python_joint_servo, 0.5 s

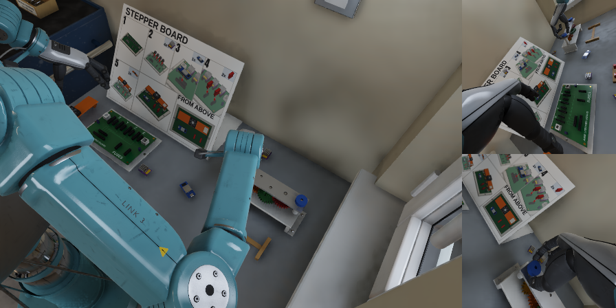R joints -37 54 25 114 54 -46 6, 333 -465 118, 0 0 -100, 100 4 0, 17, tips 7 25 124, 24 69 125, 7 44 70. L joints 39 20 -59 119 33 -80 18, 367 -15 180, 0 0 -100, -59 80 0, 96, tips 15 12 123, 21 -106 124, 4 -106 125. Torso joints 405. Base. Camera -119 -539 786, 57 12 -81, 31 -95 7
right.servo_j([-0.641, 0.947, 0.429, 1.996, 0.934, -0.811, 0.097])
right.gripper.move(0.017)
right.move_thumb(0.007, 0.025, 0.124)
right.move_index(0.024, 0.069, 0.125)
right.move_middle(0.007, 0.044, 0.070)
left.servo_j([0.674, 0.355, -1.022, 2.076, 0.574, -1.391, 0.314])
left.gripper.move(0.096)
left.move_thumb(0.015, 0.012, 0.123)
left.move_index(0.021, -0.106, 0.124)
left.move_middle(0.004, -0.106, 0.125)
torso.move(0.405)
base.move(0.000, 0.000, 0.000)

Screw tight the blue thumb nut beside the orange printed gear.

right.gripper.move(0.000)
right.move_thumb(0.007, 0.040, 0.124)
right.move_index(0.026, 0.053, 0.123)
right.move_middle(0.007, 0.044, 0.069)
